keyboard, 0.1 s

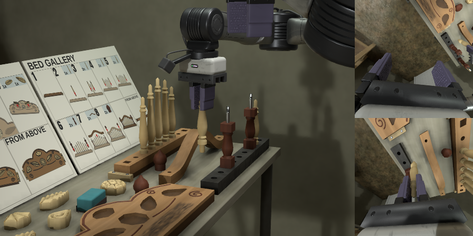R 53 239 1197, 0 100 0, -77 0 64, 14. L 115 55 909, 0 100 0, -19 0 98, 94. Base. Camera 419, 0 22 98, 100 1 0

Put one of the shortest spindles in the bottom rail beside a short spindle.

R> a19 r1 w10 x14
